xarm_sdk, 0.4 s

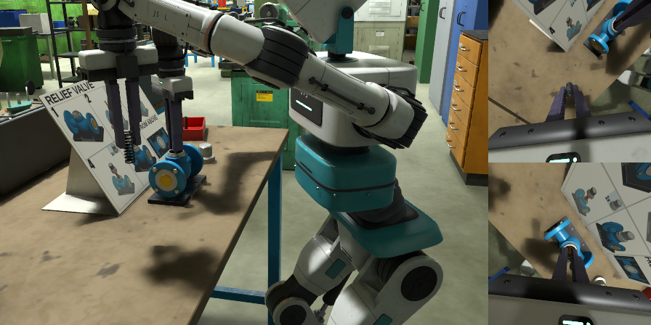R 454 -43 121, 0 0 -100, 31 -95 0, 11. L 560 160 205, 0 0 -100, -93 -36 0, 19. Base. Camera 549 1021 463, -22 -91 -35, -97 25 -2
right.set_servo_cartesian([453.8, -43.0, 120.6, -180.0, 0.1, 18.3])
right.set_gripper_position(72)
left.set_servo_cartesian([559.7, 160.3, 204.7, 180.0, -0.1, -68.9])
left.set_gripper_position(127)
base.move(0.0, 0.0, 0.0)

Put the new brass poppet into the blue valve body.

right.set_servo_cartesian([453.8, -43.0, 119.6, -180.0, 0.1, 18.3])
right.set_gripper_position(225)
left.set_servo_cartesian([559.8, 160.5, 204.7, 180.0, -0.1, -69.0])
left.set_gripper_position(0)
base.move(-0.1, 0.0, 0.0)
